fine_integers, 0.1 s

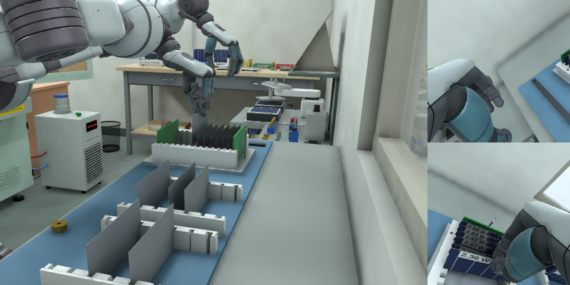R 761 93 148, 10 -7 -99, 91 -40 12, 0, tips 21 51 152, 25 66 155, 9 56 78. L 799 390 225, -1 0 -100, -97 26 1, 41, tips 22 -27 153, 30 -89 155, 6 -88 155. Base. Camera 885 -949 351, -8 96 -27, 100 9 2
76054,9342,14756,25423,16483,691,0,2094,5056,15243,2486,6617,15461,894,5570,7823,79858,39042,22535,19091,-24910,-75,4075,2172,-2740,15319,2982,-8862,15483,581,-8849,15456,0,0,0

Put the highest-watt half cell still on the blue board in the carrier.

75869,9164,13610,25464,16483,1083,0,2460,5866,14976,2670,5949,15191,896,5573,7814,79868,39013,22537,19091,-24910,-77,4114,2154,-2673,15320,2984,-8855,15485,584,-8929,15459,19,-8,-3
